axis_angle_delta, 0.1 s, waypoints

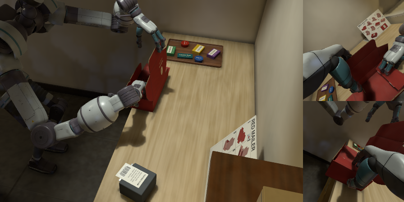R 761 -98 869, 3 34 -94, 10 93 34, 59, tips 22 18 153, 30 97 155, 6 98 154. L 776 64 1089, 13 -4 -99, -95 28 -14, 100, tips 21 2 153, 30 -118 155, 6 -118 154. Base. Camera 1090 -1298 1979, -16 72 -67, 97 23 2

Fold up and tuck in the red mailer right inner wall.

right position: 0.1 0.4 -1.0; rotation: -1.00 0.10 0.00 6.9; gripper: 5.7; thumb: 0.0 0.2 0.0; index: 0.0 -0.1 0.0; middle: 0.0 0.1 0.0
left position: 0.0 0.0 0.0; rotation: -0.38 -0.92 -0.13 0.1; gripper: 10.0; thumb: -0.1 -0.1 0.0; index: 0.1 0.2 0.0; middle: 0.0 0.0 0.0
base: 0.0 0.0 0.0
